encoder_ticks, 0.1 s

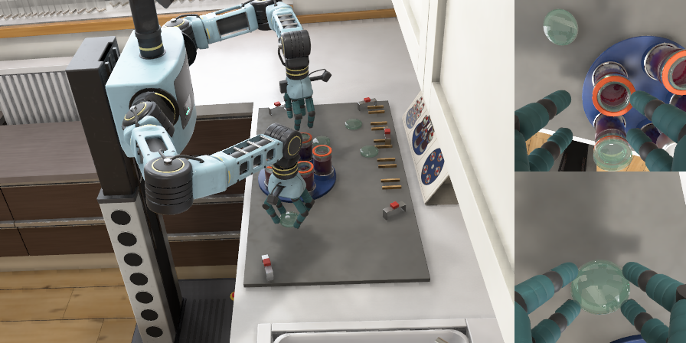R joints 115 74 -122 126 -90 79 73, 382 -281 69, 1 0 -100, -93 38 -1, 36, tips 19 -26 131, 19 26 131, -19 26 131, -19 -26 131. L joints 96 24 -86 104 -83 95 7, 413 28 153, 0 0 -100, 29 -96 0, 48, tips 19 32 131, 19 -32 131, -19 -33 131, -19 32 131. Torso joints 728. Base. Camera 456 -1433 1064, -10 80 -59, 99 5 -9
3356,2889,659,3486,1027,2952,2876,36,19,-26,131,19,26,131,-19,26,131,-19,-26,131,3141,2324,1067,3226,1103,3124,2125,48,19,32,131,19,-32,131,-19,-33,131,-19,32,131,728,0,0,2048

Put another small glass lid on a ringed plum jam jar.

3369,2809,708,3525,1084,2967,2983,21,19,-22,130,19,20,129,-19,19,129,-19,-20,130,3119,2323,1042,3107,1065,3106,2071,49,19,32,131,19,-32,131,-19,-32,131,-19,33,131,728,0,0,2048
